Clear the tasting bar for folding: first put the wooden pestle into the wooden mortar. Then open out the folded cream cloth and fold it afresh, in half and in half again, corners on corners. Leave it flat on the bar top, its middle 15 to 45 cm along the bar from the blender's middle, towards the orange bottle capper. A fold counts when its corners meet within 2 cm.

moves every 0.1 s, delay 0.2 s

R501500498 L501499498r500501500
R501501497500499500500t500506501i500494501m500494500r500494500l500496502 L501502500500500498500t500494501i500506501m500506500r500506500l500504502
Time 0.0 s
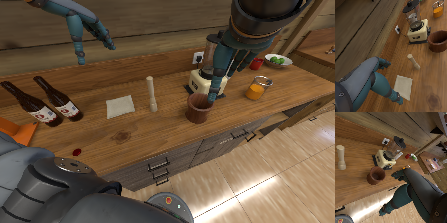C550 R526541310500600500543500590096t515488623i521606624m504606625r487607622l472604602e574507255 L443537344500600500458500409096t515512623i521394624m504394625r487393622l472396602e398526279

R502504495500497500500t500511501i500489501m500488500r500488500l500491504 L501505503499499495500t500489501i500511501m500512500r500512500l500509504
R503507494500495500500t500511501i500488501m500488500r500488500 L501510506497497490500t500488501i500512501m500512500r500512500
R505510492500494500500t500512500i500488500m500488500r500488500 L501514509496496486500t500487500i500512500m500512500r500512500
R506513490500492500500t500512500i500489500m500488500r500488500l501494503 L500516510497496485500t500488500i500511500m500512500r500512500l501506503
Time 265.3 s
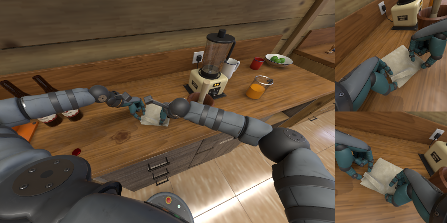C550 R487612337463593492507512599014t515526624i515567626m507544575r490540566l479539559e559561279 L462612341528593477459490409013t515473624i515433625m506456574r490460566l479461560e394547282

R487498513494497507500 L496497494496505498500
R489498511495498506500
R494499506497499504500 L501499498
R498499501
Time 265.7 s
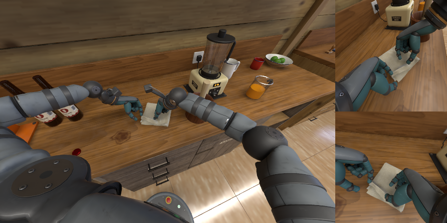C550 R480611344455587481501522597014t515527624i515567626m507544575r490540566l479539559e550563281 L460610339530590468451486414013t515473624i515433625m506456574r490460566l479461560e395547281

hold
hold
R498503498 L499500502501506498500
R496506499 L497501506502512495500
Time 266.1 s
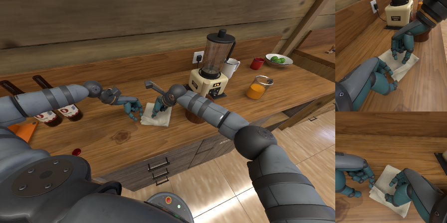C550 R479611345453586479500524597014t515527624i515567626m507544575r490540566l479539559e548563281 L460610339530590468451486414013t515473624i515433625m506456574r490460566l479461560e395547281

R494508500 L496501509502514494500
R494508499 L495501510503515494500
R496506498 L496501509503516494500
R499505498 L496501508503516494500
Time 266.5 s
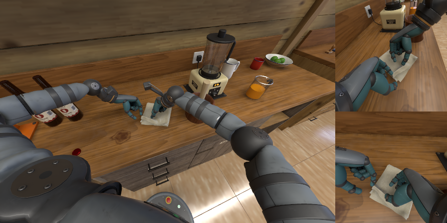C550 R477614345453586479500524597014t515527624i515567626m507544575r490540566l479539559e545564281 L458610342531588465436492424013t515473624i515433625m506456574r490460566l479461560e397550286

R500504498 L496500509503516493500
R500504498 L496501509503516493500
R500504498 L496501509503516494500
R501503498 L496501509503516494500
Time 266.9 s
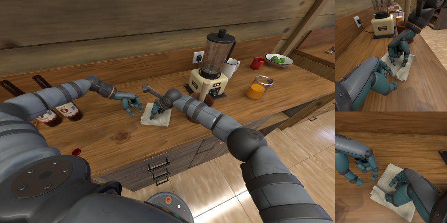C550 R476617345453586479500524597014t515527624i515567626m507544575r490540566l479539559e544565280 L456611347531587461417504444013t515473624i515433625m506456574r490460566l479461560e402555293

R501502498 L497501508503515495500
L497501507503513495500
L498500503502508497500
hold
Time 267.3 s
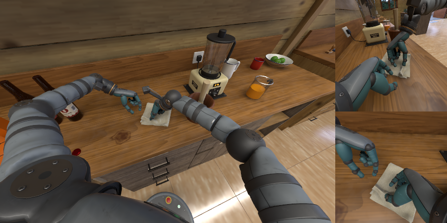C550 R476618345453586479500524597013t515526624i515566625m507544575r490540566l479539559e544566280 L454612351529586458408513464013t515473624i515433625m506456574r490460566l479461560e410561302

R501500497 L501499498
hold
Ri499502500 L501499497500500501500
L502499491499499505500
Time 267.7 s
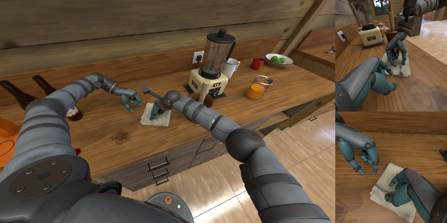C550 R476618345453586479500524597013t515526624i515566625m507544575r490540566l479539559e544566280 L454612351529586457407514466013t515473624i515433625m506456574r490460566l479461560e411562303

L504499483497497509500
L505498478497496512500
Ri500502501 L506498476497496513500
Ri500502501 L507499476496496513500
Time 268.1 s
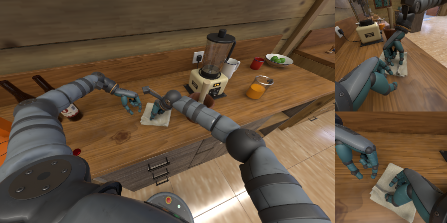C550 R476618345453586479500524597014t515527624i515566625m507544575r490540566l479539559e544566280 L455612346520587455407502463013t515473624i515433625m506456574r490460566l479461560e406558298

L507500479497496512500
L508502487498497508500
Ri499502500 L508504494
L508504499
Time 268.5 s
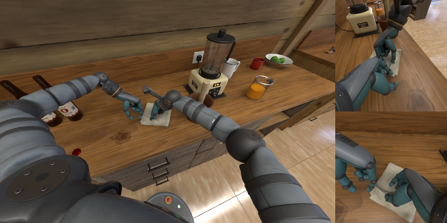C550 R476618345453586479500524597014t515527624i515567626m507544575r490540566l479539559e544566281 L457612338507587452410485458013t515473624i515433625m506456574r490460566l479461560e403555295

L507503502
L505502504
L503501505
L502501505
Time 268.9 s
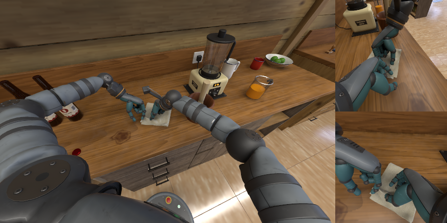C550 R476618345453586479500524597014t515527624i515566625m507544575r490540566l479539559e544566280 L460614339507587452411484458013t515473624i515433625m506456574r490460566l479461560e404557297

L502501505
Ri499503500 L502502505
Ri499503501 L501502504
L501503503
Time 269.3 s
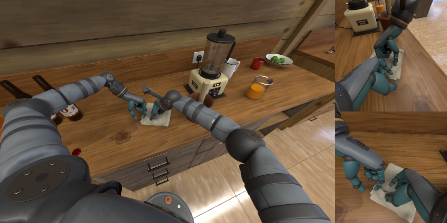C550 R476618345453586479500524597014t515527624i515566625m507544575r490540566l479539559e544566280 L461615342507587451411484458013t515473624i515433625m506456574r490460566l479461560e406558299

L501503502
L501504501
L501504500
Ri499503500
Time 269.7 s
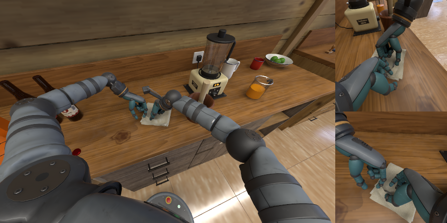C550 R476618345453586479500524597014t515527624i515567626m507544575r490540566l479539559e544566280 L461616343507587452411484458013t515473624i515433625m506456574r490460566l479461560e408559300

hold
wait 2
L500500497
L500501496
L500502495
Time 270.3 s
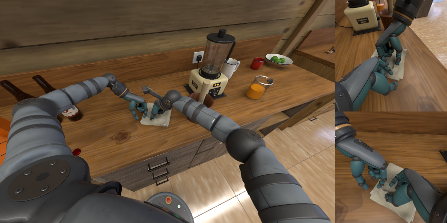C550 R476618345453586479500524597014t515527624i515567625m507544575r490540566l479539559e544566280 L461617343507587452411484458013t515473624i515433625m506456574r490460566l479461560e408559300

L500501493
L499501493
L499501493
L500501493
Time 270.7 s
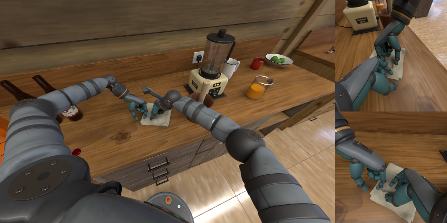C550 R476618345453586479500524597014t515527624i515567625m507544575r490540566l479539559e544566280 L461618342507587452411484458013t515473624i515433625m506456574r490460566l479461560e406559299

L500500492
L499500491
L499500491
L500500492
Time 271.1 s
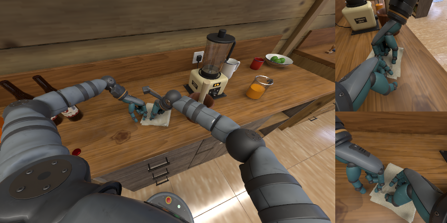C550 R476618345453586479500524597014t515527624i515567625m507544575r490540566l479539559e544566280 L460618339507587452411485458013t515473624i515433625m506456574r490460566l479461560e405558297

L500500493
L500500492
L499500492
hold
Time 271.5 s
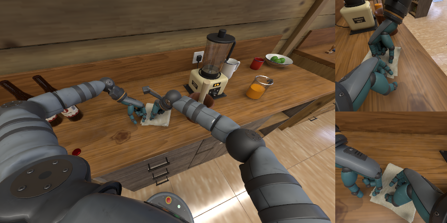C550 R476618345453586479500524597014t515527624i515567625m507544575r490540566l479539559e544566280 L460618336507587452411484458013t515473624i515433625m506456574r490460566l479461560e403557295

Li501501500
hold
hold
Ri500504501 L500493498i500501500
L499486500500500499500
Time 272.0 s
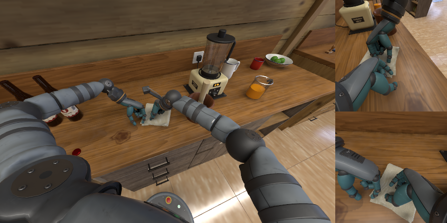C550 R476618345453586479500524597014t515527624i515567625m507544575r490540566l479539559e544566280 L460618335507587452411484458013t515473624i516433626m506456574r490460566l479461560e403557295

L497485506501501496500i499501500
L495488513503502493500i499500500
L492492521504504489500
L490496527504505486500e516508518
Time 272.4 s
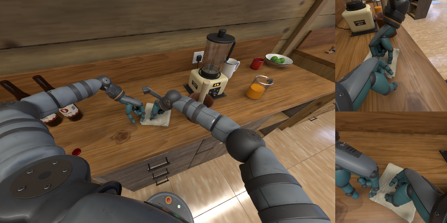C550 R476618345453586479500524597014t515527624i516567626m507544575r490540566l479539559e544566281 L459613337510587452410488459013t515473624i515434626m506456574r490460566l479461560e403556295

Ri499503500 L489499528504505485500
L491499524504504487500
L495500512502502493500
Ri498504501 L499499502
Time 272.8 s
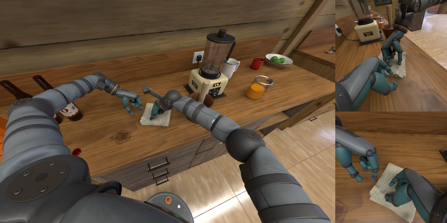C550 R476618345453586479500524597014t515527624i515566625m507544575r490540566l479539559e544566280 L454612350527586457407512466013t515473624i515433626m506456574r490460566l479461560e410560302

hold
hold
hold
hold
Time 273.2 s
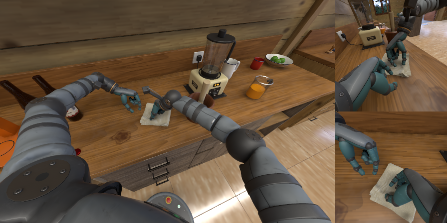C550 R476618345453586479500524597014t515527624i515567626m507544575r490540566l479539559e544566280 L454612351528586457407514466013t515473624i515433626m506456574r490460566l479461560e411561303

R501501498 Le503508500
Le504513500
Ri499504500
Le504511501
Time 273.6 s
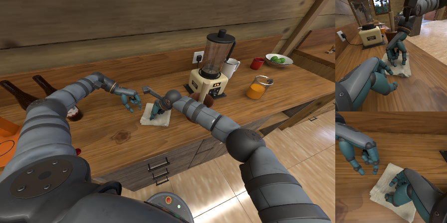C550 R476618345453586479500524597014t515527624i515567626m507544575r490540566l479539559e544566280 L454612351528586457407514466013t515473624i515433626m506456574r490460566l479461560e412564303

Le505513500
Le505512500
Ri500503501 Le506511501
Le507512501
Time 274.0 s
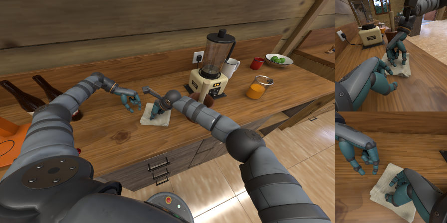C550 R476618345453586479500524597014t515527624i515567625m507544575r490540566l479539559e544566280 L454612352528586457407514466013t515473624i515433626m506456574r490460566l479461560e412568302

Rt500503500i500499500m500500499 Le507512501
Rt500501500i500501500 Le508512502
Le509512502
Rt500499500 Le509512502
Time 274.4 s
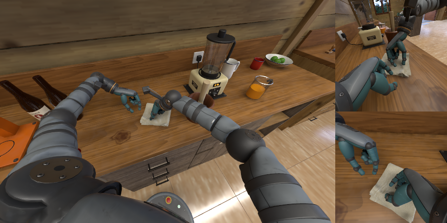C550 R476618345453586479500524597012t515528624i515566625m507544574r490540566l479539559e544566280 L454612351528586457407514466013t515473624i515433626m506456574r490460566l479461560e414573302

Rt500499500i499502501 Le510512503
L501499497501499499500e508512500
L502501496503494498500
L504503494504488497500
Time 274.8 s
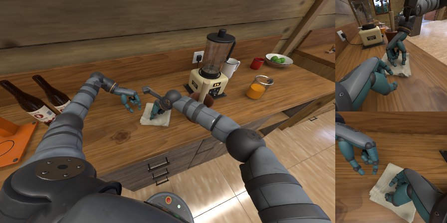C550 R476618345453586479500524597013t515527624i515566626m507544574r490540566l479539559e544566280 L454612351529586458407514465013t515473624i515433626m506456574r490460566l479461560e417578301

L504503492505485496500e482513472
L505502492506484495500
L505503492506484495500
Ri499503500 L505504492505484496500
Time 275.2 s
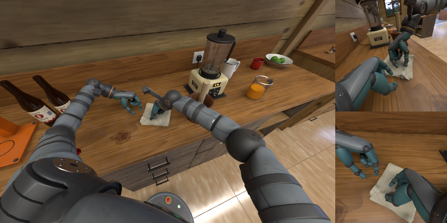C550 R476618345453586479500524597013t515527624i515566626m507544574r490540566l479539559e544566280 L456613350541586471417523449013t515473624i515433626m506456574r490460566l479461560e409583289

L505504492505484496500
L505504492505484496500
L505504493505484496500
L504503494505487496500
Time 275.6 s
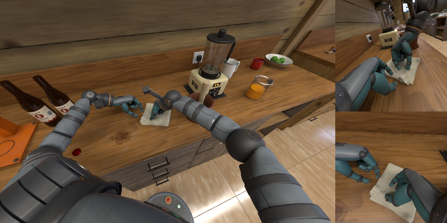C550 R476618345453586479500524597013t515527624i515567625m507544574r490540566l479539559e544566281 L459615348552585492436533431013t515473624i515433626m506456574r490460566l479461560e405589274

L502501495503493497500
hold
hold
L504499498500500501500
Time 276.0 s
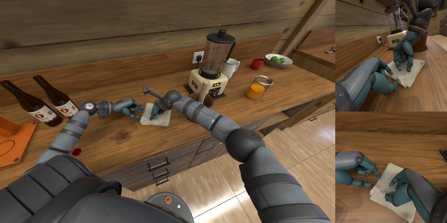C550 R476618346453586479500524597013t515527624i515567625m507544574r490540566l479539559e544566281 L460616347556583501444538426013t515473624i515433626m506456574r490460566l479461560e406593267

L507499498
L509499497500500500500
L509499497
L508500498
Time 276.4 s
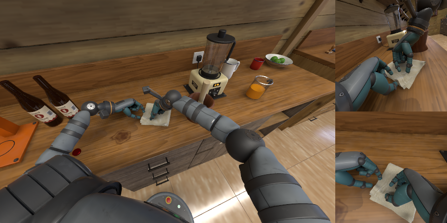C550 R476618346453586479500524597013t515527624i515567625m507544574r490540566l479539559e544566281 L462616347555583500444537426013t515473624i515433626m506456574r490460566l479461560e406593267

L507501500
L505502500
L503503500
L501503499
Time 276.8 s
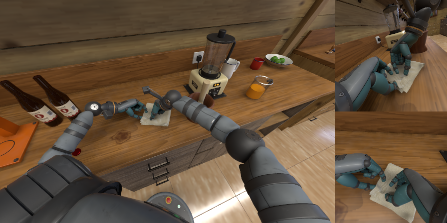C550 R476618346453586479500524597013t515527624i515567625m507544574r490540566l479539559e544566281 L465616347555583500444537426013t515473624i515433626m506456574r490460566l479461560e406593267

L501503499
hold
Lt499501501
hold
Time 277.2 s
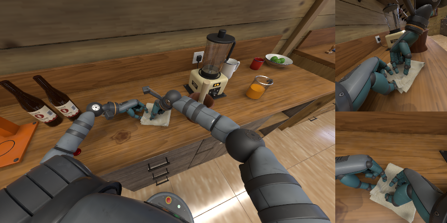C550 R476618346453586479500524597013t515527624i515567625m507544574r490540566l479539559e544566281 L465617347556583500444538426012t516472624i515433626m506456574r490460566l479461560e407594268

hold
L500501496t498503501
L500501493
L500501491
L499501491t499505501
L499501491t499506501
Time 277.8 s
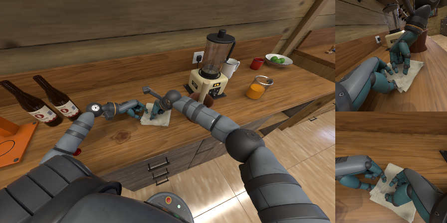C550 R476618346453586479500524597013t515527624i515567625m507544574r490540566l479539559e544566281 L465617346556583501444538426010t515470624i515433626m506456574r490460566l479461560e406594266

L499501491
Ri500503501 L499501491t499507501
L499501491
L499501491t499508501
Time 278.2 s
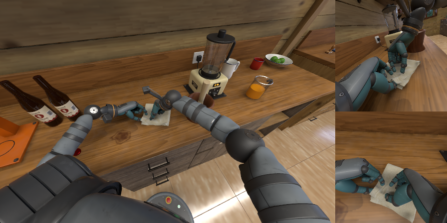C550 R476618346453586479500524597013t515527624i515567625m507544574r490540566l479539559e544566281 L464617343556583501444538426011t515471624i515433626m506456574r490460566l479461560e406594263

Ri499503501 L499501491t499507500
Lt499508500
hold
hold
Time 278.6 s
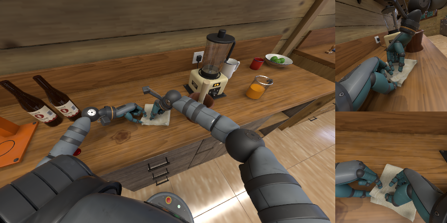C550 R476618346453586479500524597013t515527624i515566626m507544574r490540566l479539559e544566281 L464617340556583501444538426013t515473624i515433626m506456574r490460566l479461560e406594260

hold
Ri499504500 L500499498t499505501
L498496498
L494495500
L491494501t500500501
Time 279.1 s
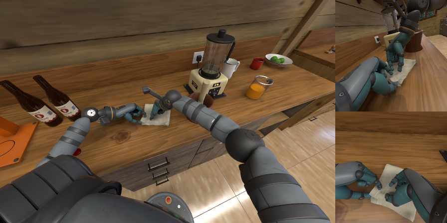C550 R476618346453586479500524597013t515527624i515566626m507544574r490540566l479539559e544566281 L463617340555583500444538426016t515476624i515433626m506456574r490460566l479461560e405594260

L490495503500501500500t501496500
L490496504500502501500t501495500
Ri499504500 L493496506498507502500t501496499
L496497506496513504500
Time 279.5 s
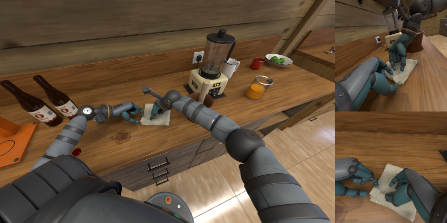C550 R476618346453586479500524597013t515527624i515567625m507544574r490540566l479539559e544566281 L459615342555583500443537426016t515476625i515433626m506456574r490460566l479461560e405593262

L498496507495515504500
L498496507494516504500
L498496507495516505500
L498496508495515505500
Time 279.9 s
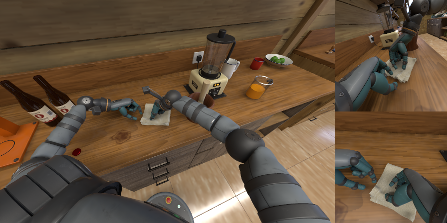C550 R476618346453586479500524597013t515527624i515567625m507544574r490540566l479539559e544566281 L457614344550585484429530436013t515473624i515433626m506456574r490460566l479461560e404586276

Ri498504501 L498497507495515504500
L498497507495515504500
L498497507495515504500
Ri499503501 L499496505496513504500
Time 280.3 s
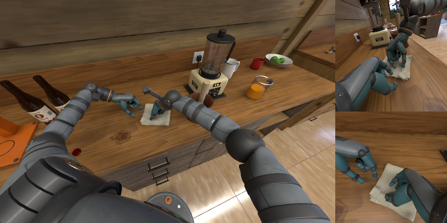C550 R476618345453586479500524597013t515527624i515567625m507544574r490540566l479539559e544566281 L456613347538586467414520453013t515473624i515433626m506456574r490460566l479461560e409581292

L501497502498508502500
hold
Ri499504501
hold
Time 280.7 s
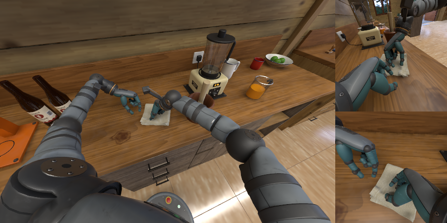C550 R476618345453586479500524597013t515527624i515566625m507544574r490540566l479539559e544566280 L454612349528585457407514467013t515473624i515433626m506456574r490460566l479461560e416579300

hold
hold
L504499492499498506500
L507499486497496512500
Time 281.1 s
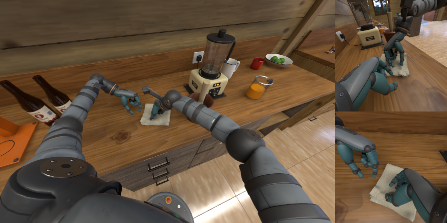C550 R476618345453586479500524597013t515527624i515567626m507544574r490540566l479539559e544566280 L455612349529586457407514467013t515473624i515433626m506456574r490460566l479461560e416579300

L509500482496495515500
L509501481496495516500
L508502484497496512500e492493496
L505504488498497508500
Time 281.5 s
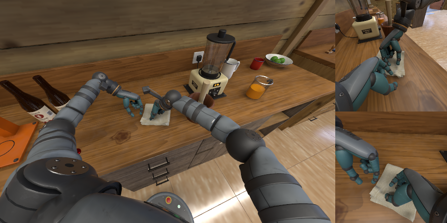C550 R476618345453586479500524597013t515527624i515566626m507544574r490540566l479539559e544566281 L457612343513588454409493460013t515473624i515433626m506456574r490460566l479461560e410577295

Ri500505500 L503506491498499504500
L501507494
L501507496500500500500
Ri499504501 L501506496
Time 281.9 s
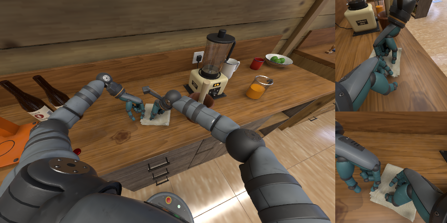C550 R476618345453586479500524597013t515527624i515567625m507544574r490540566l479539559e544566281 L458615339507587451410484459013t515473624i515433626m506456574r490460566l479461560e408576294

L500505496
L500504496
L500503496
L500502497
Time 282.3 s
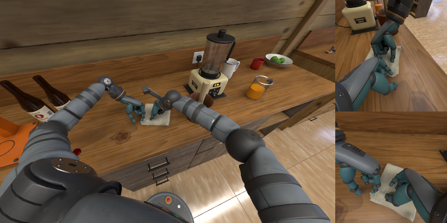C550 R476618345453586479500524597013t515527624i515567625m507544574r490540566l479539559e544566281 L459618338508587452410485458013t515473624i515433626m506456574r490460566l479461560e408576293

L500502498
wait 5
Ri498503501
Li500499500
hold
Ri499504500
Li499499500
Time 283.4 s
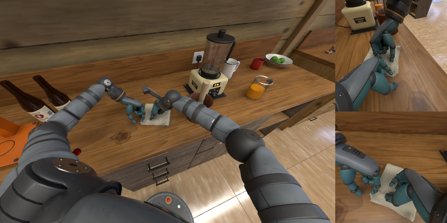C550 R476618345453586479500524597013t515527624i515567625m507544574r490540566l479539559e544566281 L459618338508587452410485458013t515473624i515433625m506456574r490460566l479461560e407577293

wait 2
R501494498 L500494498
R502487498 L499487500500500500500
R503483497501500500500i500501500 L498483504502499498500
R505484494502499499500i500498500 L497485510503498496500
R510487489504497497500i501497500 L494491520506496493500
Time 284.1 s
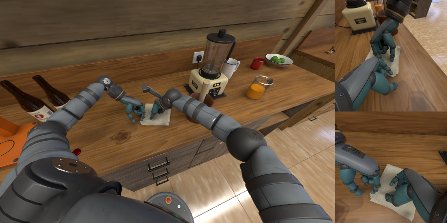C550 R476615345453586479500524597015t515527624i514570626m507544574r490540566l479539559e546564281 L458615338508587452410486458014t515473624i515433625m506456574r490460566l479461560e407575293

R514492486505497496500 L491496529508494490500i500501500
R515494485505497496500 L490498533509493488500
R515495485504496496500 L490499534509493488500
R516494485504496496500 L490499534510493488500
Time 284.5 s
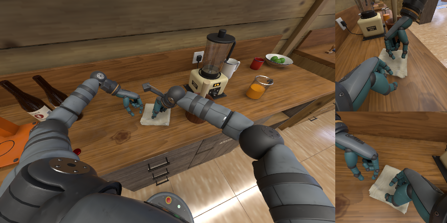C550 R482610341459589484497517599014t515527624i515567626m507544574r490540566l479539559e555561280 L455611352525590463413504450013t515473624i515433625m506456574r490460566l479461560e410577295

R515494485505496496500 L491498533510494489500
R514495486505497496500 L492498529509494490500
R512496488504497497500 L493499524507495492500
R507497493 L496500513504497495500
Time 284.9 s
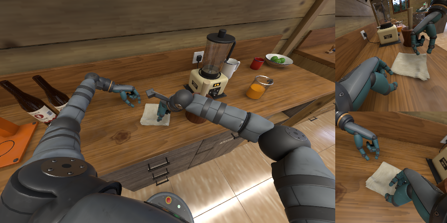C550 R487608336464593488493511599014t515527624i515567626m507544574r490540566l479539559e564558277 L452611366542588477420523445013t515473624i515434625m506456574r490460566l479461560e417578302

R502499497
hold
hold
hold
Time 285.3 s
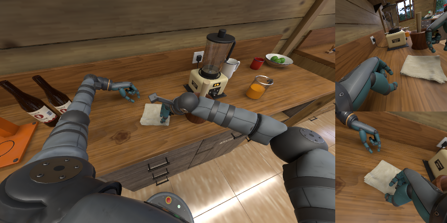C550 R490607334466593489491508599014t515527624i515567626m507544574r490540566l479539559e566558277 L450611371548586483424531443013t515473624i515434625m506456574r490460566l479461560e420576305

hold
hold
L501498496
hold
hold
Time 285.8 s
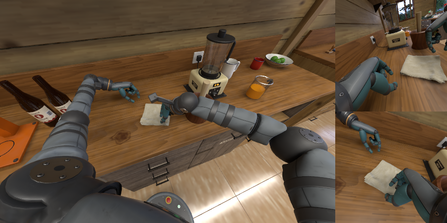C550 R490607334466593489491509599014t515527624i515567626m507544574r490540566l479539559e566558277 L450611371548586483424531443013t515473624i515434625m506456574r490460566l479461560e420577304

hold
L507500497497500505500
L514500496493500509500
L518499496491500512500
